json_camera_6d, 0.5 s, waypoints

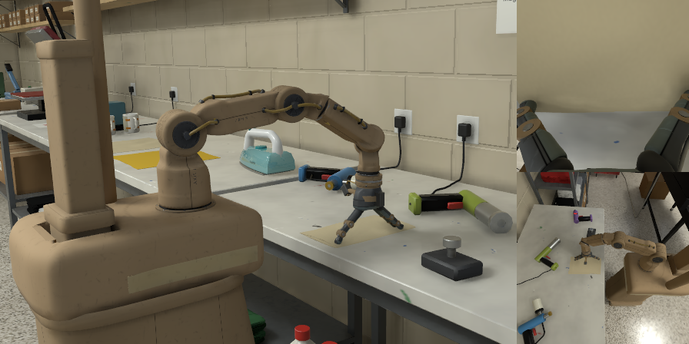R 248 153 1438, 2 98 19, 83 -13 54, 106, tips 0 -87 104, 10 93 101, -10 93 102. Camera 445, -4 -98 -20
{"arm": {"position": [0.248, 0.153, 1.438], "rotation": [-0.550, -0.151, 0.822, 0.835, -0.125, 0.536], "gripper": 0.106, "thumb": [0.000, -0.087, 0.104], "index": [0.010, 0.093, 0.101], "middle": [-0.010, 0.093, 0.102]}}

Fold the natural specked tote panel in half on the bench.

{"arm": {"position": [0.253, 0.153, 1.440], "rotation": [-0.550, -0.151, 0.822, 0.834, -0.158, 0.529], "gripper": 0.106, "thumb": [0.000, -0.097, 0.092], "index": [0.010, 0.094, 0.100], "middle": [-0.010, 0.093, 0.101]}}
